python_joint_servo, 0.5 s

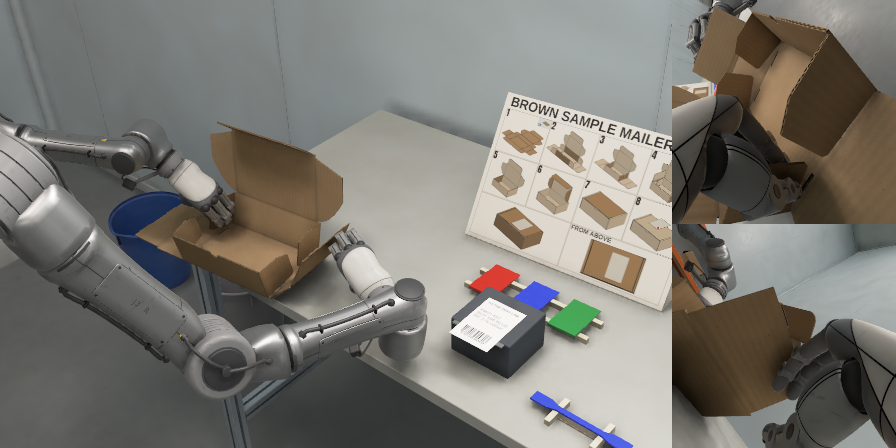R joints 20 20 16 61 113 -84 -116, 647 -252 875, 56 71 -43, -6 56 83, 32, tips 15 27 134, 25 75 135, 6 76 135, -11 77 131. L joints 33 40 -57 101 52 -42 -42, 615 105 833, 42 0 -91, 1 100 0, 0, tips 17 -44 134, 20 -57 135, 6 -57 135, -12 -55 131. Torso joints 832. Base. Camera -249 -1177 1846, 56 60 -57, 69 -72 -8
right.servo_j([0.357, 0.350, 0.283, 1.063, 1.970, -1.460, -2.027])
right.gripper.move(0.032)
right.move_thumb(0.015, 0.027, 0.134)
right.move_index(0.025, 0.075, 0.135)
right.move_middle(0.006, 0.076, 0.135)
right.move_ring(-0.011, 0.077, 0.131)
left.servo_j([0.574, 0.703, -0.997, 1.769, 0.909, -0.728, -0.732])
left.gripper.move(0.000)
left.move_thumb(0.017, -0.044, 0.134)
left.move_index(0.020, -0.057, 0.135)
left.move_middle(0.006, -0.057, 0.135)
left.move_ring(-0.012, -0.055, 0.131)
torso.move(0.832)
base.move(0.000, 0.000, 0.000)

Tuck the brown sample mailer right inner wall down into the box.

right.servo_j([0.271, 0.310, 0.187, 1.390, 1.879, -1.290, -1.869])
right.gripper.move(0.033)
right.move_thumb(0.014, 0.025, 0.135)
right.move_index(0.025, 0.076, 0.136)
right.move_ring(-0.011, 0.076, 0.131)
left.servo_j([0.574, 0.700, -0.998, 1.758, 0.913, -0.724, -0.737])
left.move_thumb(0.013, -0.073, 0.120)
left.move_index(0.022, -0.041, 0.128)
left.move_middle(0.006, -0.052, 0.133)
left.move_ring(-0.011, -0.053, 0.130)
